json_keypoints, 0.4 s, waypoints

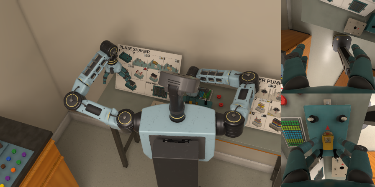R 450 -52 93, 0 0 -100, -96 26 0, 45, tips 19 -31 131, 19 30 131, -19 30 131, -19 -30 131. L 379 347 345, 0 0 -100, 0 -100 0, 112, tips 19 66 131, 19 -66 131, -19 -66 131, -19 66 131. Base. Camera -830 -96 1638, 64 17 -75, 12 -98 -12
{"right": {"points": [449.8, -51.8, 213.3, 480.8, -60.5, 93.3, 418.3, -43.4, 93.4], "thumb": [18.7, -30.7, 131.2], "index": [18.6, 30.3, 131.2], "middle": [-18.6, 30.5, 131.4], "ring": [-18.6, -30.4, 131.3]}, "left": {"points": [379.1, 347.6, 464.5, 378.9, 281.6, 344.6, 378.8, 413.3, 344.4], "thumb": [18.6, 66.1, 131.0], "index": [18.6, -66.1, 131.0], "middle": [-18.6, -66.1, 131.0], "ring": [-18.6, 66.1, 131.0]}, "base": [0.0, 0.0, 0.000]}

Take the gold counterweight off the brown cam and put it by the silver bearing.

{"right": {"points": [450.7, -51.2, 188.1, 481.8, -59.9, 68.1, 419.2, -42.8, 68.2], "thumb": [18.7, -31.0, 131.4], "index": [18.6, 31.0, 131.5], "middle": [-18.6, 30.8, 131.5], "ring": [-18.6, -30.8, 131.3]}, "left": {"points": [379.2, 347.1, 464.5, 378.9, 281.2, 344.6, 378.9, 412.9, 344.5]}}
